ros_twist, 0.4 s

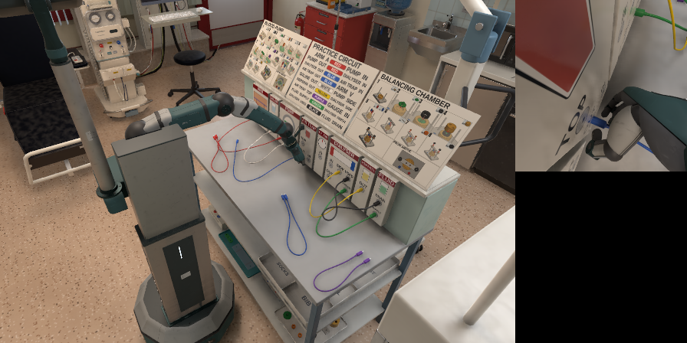R -12 -737 909, 53 -47 -70, -79 0 -61, 16, tips 18 25 106, 17 69 107, 6 44 71. Base. Camera -1102 183 1978, 66 -40 -64, -52 -85 0

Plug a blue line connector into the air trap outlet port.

twist: {linear: {x: -0.012, y: 0.048, z: 0.035}, angular: {x: 0.00, y: 0.00, z: -0.02}}
gripper: {position: 0.016}
thumb: {thumb_x: -0.003, thumb_y: -0.002, thumb_z: 0.000}
index: {index_x: 0.000, index_y: 0.000, index_z: 0.000}
middle: {middle_x: 0.000, middle_y: -0.001, middle_z: 0.003}
cmd_vel: {linear: {x: 0.000, y: 0.000}, angular: {z: 0.000}}
